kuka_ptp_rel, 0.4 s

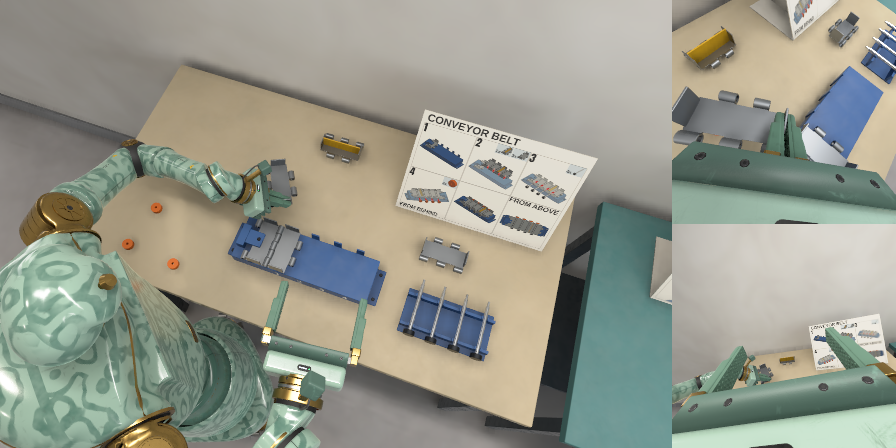R joints 69 63 -13 134 -112 65 8, 419 -185 534, 69 72 -7, 72 -69 -2, 110. L joints 43 43 -43 128 65 -98 -112, 498 165 146, 62 -23 -75, -36 -93 0, 3. Torso joints 349. Base. Camera 357 -331 1219, 19 33 -93, 86 -51 0

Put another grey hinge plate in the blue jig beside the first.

R: PTP_REL {A1 0.16, A2 -0.03, A3 -0.06, A4 -0.02, A5 -0.02, A6 0.08, A7 0.03}
L: PTP_REL {A1 2.83, A2 -10.73, A3 -7.81, A4 -2.22, A5 1.15, A6 -1.05, A7 -7.20}
L: GRIP(0.0)
